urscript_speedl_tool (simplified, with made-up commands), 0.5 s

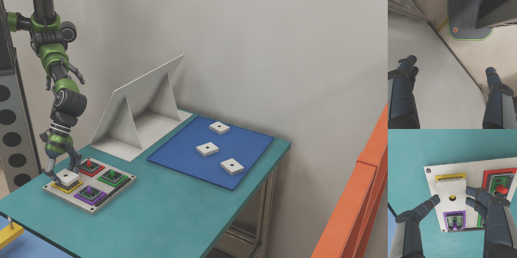R -398 781 1048, 2 100 1, 53 -2 85, 45, tips 0 -31 144, 12 31 146, -12 31 146. L -561 750 1673, 12 99 3, -96 12 -25, 126, tips 0 75 145, 12 -74 147, -12 -74 147. Base. Camera 1695, 0 50 86, 100 -1 0

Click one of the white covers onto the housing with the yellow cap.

right: speedl(in_tool([0.001, -0.001, 0.031, 0.00, 0.00, 0.00]), a=5)
right: rq_move(195)
right: set_thumb([0.000, 0.000, 0.000])
right: set_index([0.000, 0.003, 0.002])
right: set_middle([0.000, 0.002, 0.001])
left: speedl(in_tool([-0.001, 0.000, 0.000, 0.00, 0.00, 0.00]), a=5)
left: rq_move(0)
left: set_thumb([0.000, 0.000, 0.000])
left: set_index([0.000, 0.000, 0.000])
left: set_middle([0.000, 0.000, 0.000])
set_base([0.000, 0.000, 0.000])
